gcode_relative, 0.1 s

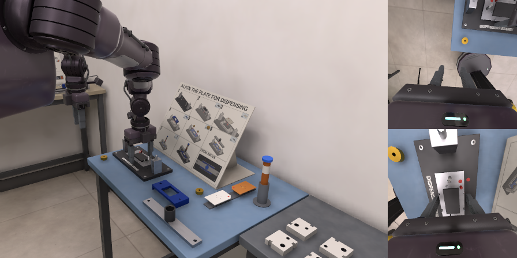R 556 -13 24, 0 0 -100, 91 -42 0, 67. L 467 192 151, 0 0 -100, -41 -91 0, 40. Base. Camera -319 -656 565, 84 41 -36, 45 -89 4

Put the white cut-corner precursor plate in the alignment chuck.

T1 G91 G1 X-0.5 Y-0.2 Z6.3 A0.0 B0.0 C0.0 S72.5
